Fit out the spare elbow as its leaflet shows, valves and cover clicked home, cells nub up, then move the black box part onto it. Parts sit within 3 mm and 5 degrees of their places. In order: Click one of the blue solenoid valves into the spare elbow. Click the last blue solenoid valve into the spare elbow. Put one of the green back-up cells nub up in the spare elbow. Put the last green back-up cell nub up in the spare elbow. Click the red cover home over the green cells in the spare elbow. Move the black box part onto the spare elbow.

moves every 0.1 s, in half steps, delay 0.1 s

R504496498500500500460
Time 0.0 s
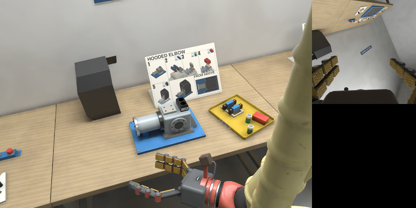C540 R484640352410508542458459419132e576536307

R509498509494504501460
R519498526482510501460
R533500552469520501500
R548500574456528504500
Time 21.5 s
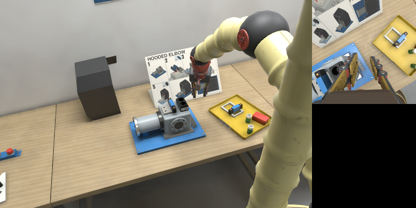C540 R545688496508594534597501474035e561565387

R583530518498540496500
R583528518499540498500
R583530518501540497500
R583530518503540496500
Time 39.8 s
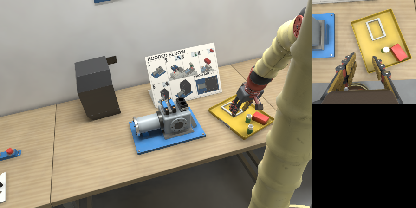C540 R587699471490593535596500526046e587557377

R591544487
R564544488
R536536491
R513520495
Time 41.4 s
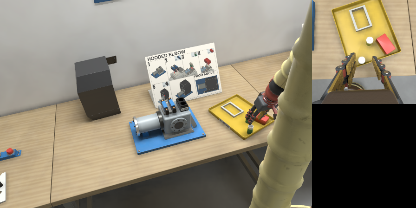C540 R604710469491593535597500526046e598566379

R490532494
R490544494497500499500
R494542497
R497538495500500500500
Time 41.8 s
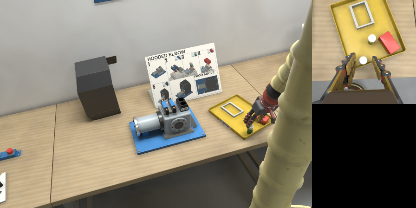C540 R602717469491594534596500526046e597570381

R500528496
R503512496
hold
hold
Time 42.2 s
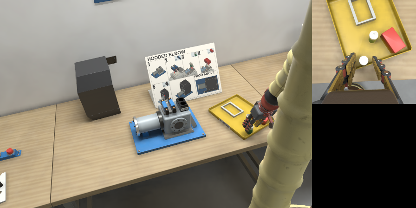C540 R602723468491594534597500526046e597575383

R501496497500500500470
R501498497
hold
hold
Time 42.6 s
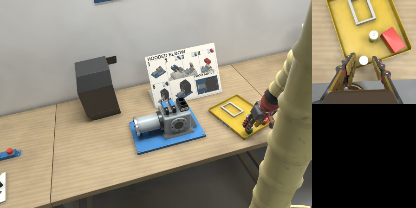C540 R602723468491594534597500526046e597575383

hold
hold
hold
hold
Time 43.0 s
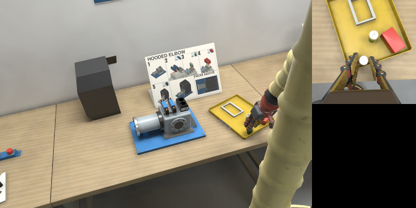C540 R602723468491594534597500526026e597575383

hold
hold
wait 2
R497472499
R492446502
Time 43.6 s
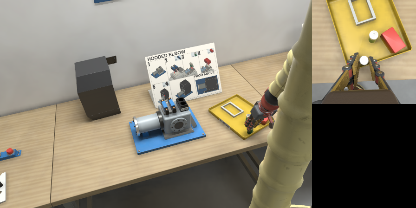C540 R602723468491594534597500526025e597575383

R467420511
R441416512
R419418522
R407428526
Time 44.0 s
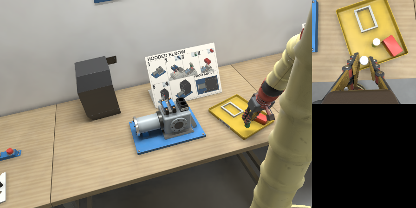C540 R596710470491594534597500526025e593565381

R399436528
R399438528
R399440528
R398442526
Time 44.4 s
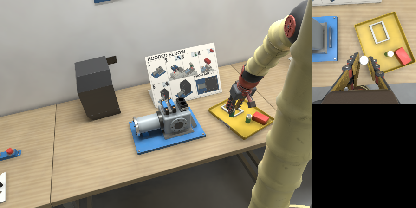C540 R576697476492594534597499526025e583557380

R398444526502500504500
R397444529
R398444526
R396444527
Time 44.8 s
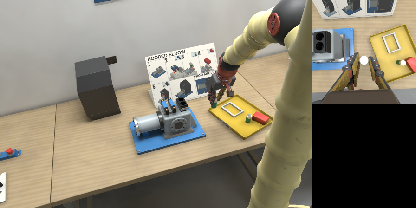C540 R556686483491593534597499526025e573555379

R396448527
R396456527
R398470526
R406486524501498502500
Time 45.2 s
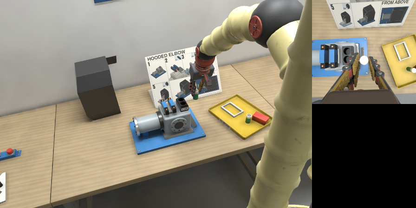C540 R535677489492594534597499526025e563556380

R435510515
R465524508
R493520499501500502500
hold
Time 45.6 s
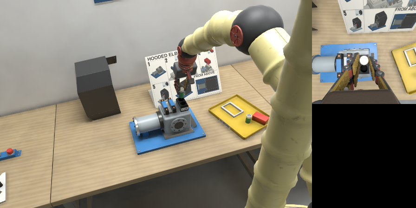C540 R520678494491594534597499526025e556561384

hold
hold
hold
R498500496
